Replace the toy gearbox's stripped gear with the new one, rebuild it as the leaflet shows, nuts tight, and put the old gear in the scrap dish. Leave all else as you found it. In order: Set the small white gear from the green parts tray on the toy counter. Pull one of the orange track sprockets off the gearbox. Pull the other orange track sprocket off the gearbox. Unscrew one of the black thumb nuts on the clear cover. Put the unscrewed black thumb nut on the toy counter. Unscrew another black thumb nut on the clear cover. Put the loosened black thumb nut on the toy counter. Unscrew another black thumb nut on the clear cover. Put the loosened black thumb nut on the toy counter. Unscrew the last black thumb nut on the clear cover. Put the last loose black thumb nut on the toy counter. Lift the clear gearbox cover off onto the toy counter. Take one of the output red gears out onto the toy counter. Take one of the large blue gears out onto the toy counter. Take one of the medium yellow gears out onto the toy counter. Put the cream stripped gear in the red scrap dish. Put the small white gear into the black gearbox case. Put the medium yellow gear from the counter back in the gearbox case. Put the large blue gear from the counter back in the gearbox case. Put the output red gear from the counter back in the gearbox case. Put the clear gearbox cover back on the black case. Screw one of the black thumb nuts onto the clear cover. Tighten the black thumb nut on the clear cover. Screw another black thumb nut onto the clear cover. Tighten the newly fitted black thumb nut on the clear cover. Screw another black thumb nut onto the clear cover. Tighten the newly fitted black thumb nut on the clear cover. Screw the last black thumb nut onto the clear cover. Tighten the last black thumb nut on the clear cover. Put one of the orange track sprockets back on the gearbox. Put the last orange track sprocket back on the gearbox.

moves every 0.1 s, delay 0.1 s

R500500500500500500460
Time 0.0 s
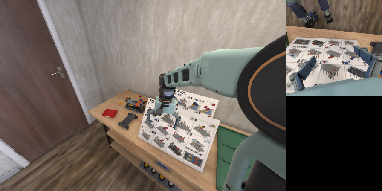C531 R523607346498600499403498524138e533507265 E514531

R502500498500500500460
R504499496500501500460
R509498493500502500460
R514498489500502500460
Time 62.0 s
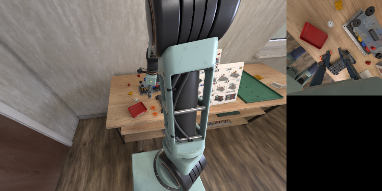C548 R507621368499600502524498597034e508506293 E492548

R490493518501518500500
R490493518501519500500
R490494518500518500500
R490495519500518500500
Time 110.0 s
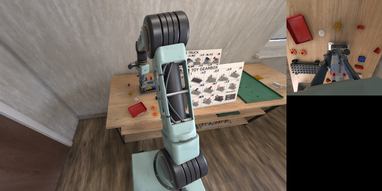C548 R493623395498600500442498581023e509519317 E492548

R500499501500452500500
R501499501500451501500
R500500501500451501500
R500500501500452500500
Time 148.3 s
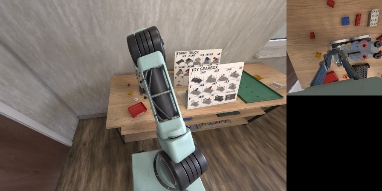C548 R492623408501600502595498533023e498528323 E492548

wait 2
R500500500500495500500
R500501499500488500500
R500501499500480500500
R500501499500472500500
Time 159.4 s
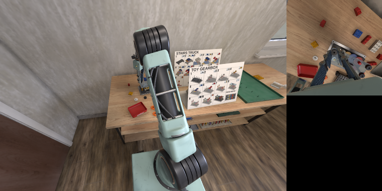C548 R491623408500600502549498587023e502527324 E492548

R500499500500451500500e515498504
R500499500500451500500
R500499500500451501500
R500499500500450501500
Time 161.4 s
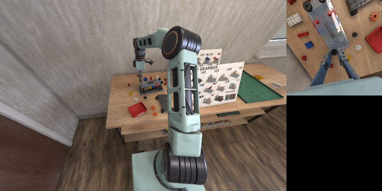C548 R493623407502600498511498401023e526530330 E492548

R499498500500451501500
R499499500500451501500
R499499500500451500500
R499499500500451500500
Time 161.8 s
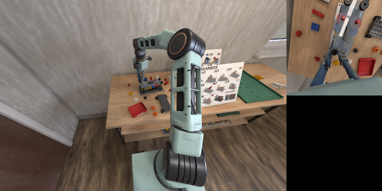C548 R493623408503600500576498435023e531532332 E492548

R499499500500452500500
R500499500500454500500
R500499500500459500500
R500499500500466500500
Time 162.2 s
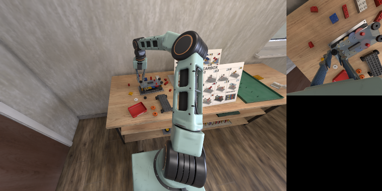C548 R492623408502600502600498500023e535534334 E492548

R500499500499476500500
R500499500500486500500
R500499500500493500500
hold
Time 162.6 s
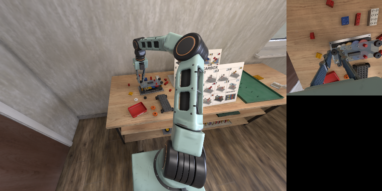C548 R492623408501600502595498532023e538536335 E492548

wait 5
R500498500
hold
hold
R500498500500500500515
R500498500500500500509
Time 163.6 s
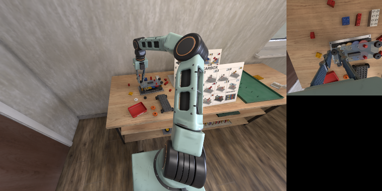C548 R492623408501600502594499533024e538536335 E492548

hold
hold
hold
hold
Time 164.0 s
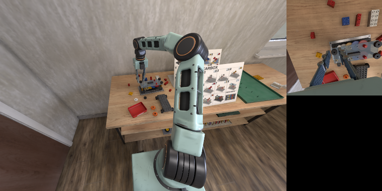C548 R492623409501600502594498533033e538536335 E492548

hold
hold
hold
R500501500
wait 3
R500499500500505500500
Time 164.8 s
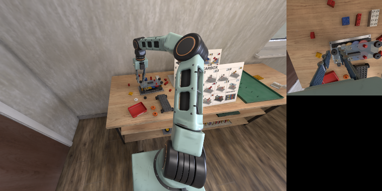C548 R492623409501600502594498533033e538536335 E492548

R500499500500512500500
R499500500500520500500e498499499
R499500500500529500500
R500500500500537500500
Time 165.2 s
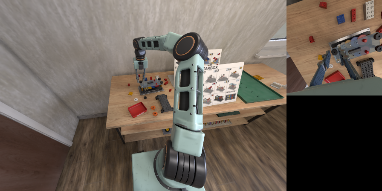C548 R492623408501600502599499510033e537536334 E492548

R500500500500544500500
R500501500500548500500
R500500500500549500500
R500500500500549500500
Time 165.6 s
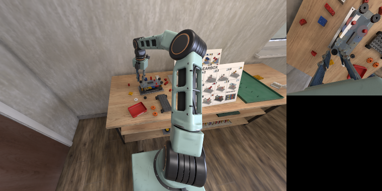C548 R492623408502600500583499444033e533533333 E492548

R500500500500548499500
R500500500500549499500
R500500500500549500500
R500499500500549500500
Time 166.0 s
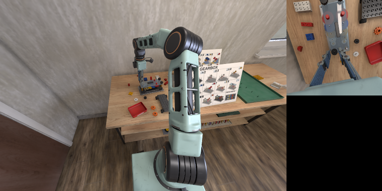C548 R493623407502600499524498403033e528530331 E492548

R499499500500549500500
R499500500500549500500
R501500500500549500500e493498497
R501500499500549500500
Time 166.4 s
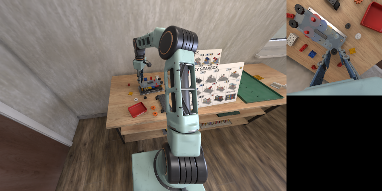C548 R492623406501600498451498413033e523529330 E492548

R500500499500549500500
R499500500500548500500
R500500500500549500500
R500500500500549500500
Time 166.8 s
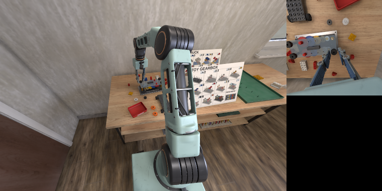C548 R491622406499600498405498470033e519528328 E492548

R500500500500549500500
R500500500500549500500
R500500500500548500500
R500500500500549500500
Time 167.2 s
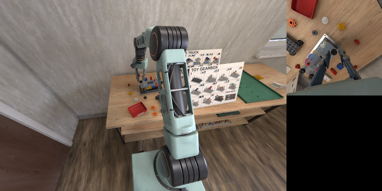C548 R490622407497600499410498543033e514527327 E492548

R500500500500549500500
R500500500500549500500
R500500500500548500500
R500500500500549500500
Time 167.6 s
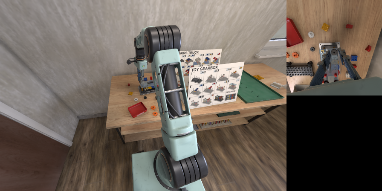C548 R490622407497600501464498593033e509527326 E492548

R500500500500549499500
R500500500500549499500
R500500500500549500500e492501498
R500500500500548500500
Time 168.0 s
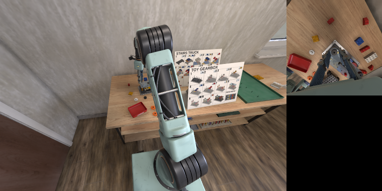C548 R490622408499600502537498593033e504527324 E492548

R500500500500547500500
R499500500500540500500
R500500500500533500500
R501500501500523500500
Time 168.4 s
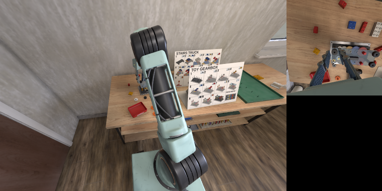C548 R491622408501600502586498550033e500528324 E492548

R500501500500514500500
R500501500500507500500
R500500500
hold
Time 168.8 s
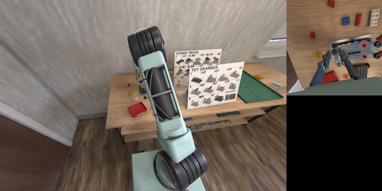C548 R492623408501600502595498533033e498528323 E492548

hold
hold
R500500500500500500477
hold
hold
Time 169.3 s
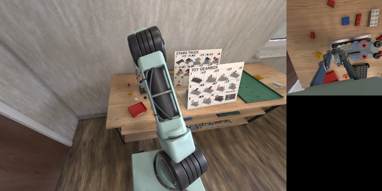C548 R492622409501600502594498533024e498528323 E492548

hold
hold
hold
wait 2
R500500500500495500500
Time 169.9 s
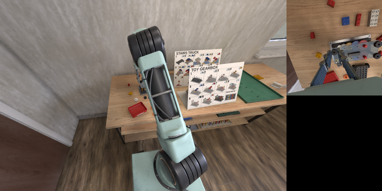C548 R492622409501600502594498533023e498528323 E492548

R500500500500489500500
R500500500500480500500
R500500500500471500500
R500500500500462500500
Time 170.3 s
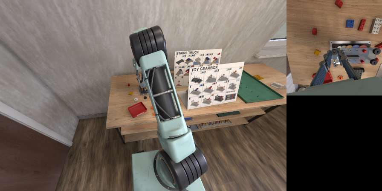C548 R491622409500600502584498554023e499528324 E492548

R500500500500456500500
R500500500500453500500
R500500500500452500500
R500500500501451500500
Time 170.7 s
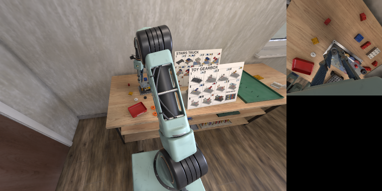C548 R491622408499600502532499595023e503527325 E492548

R500500500500450500500
R500500500500450500500
R500499500500451501500
R500499501500452501500
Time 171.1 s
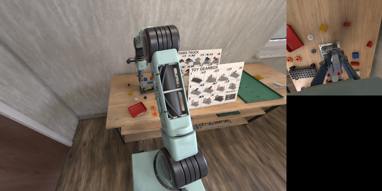C548 R490622407498600501458498591023e508527325 E492548

R500500501500451500500
R500500501500451500500
R500499501500451501500
R500499501500451500500e514501504
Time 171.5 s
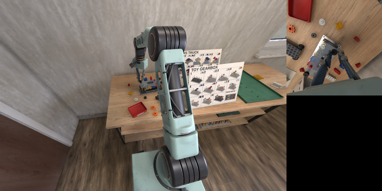C548 R490622406498600499407499538023e513527327 E492548

R499499501500452500500
R500499501500451501500
R500499501500451501500
R499499501500450501500
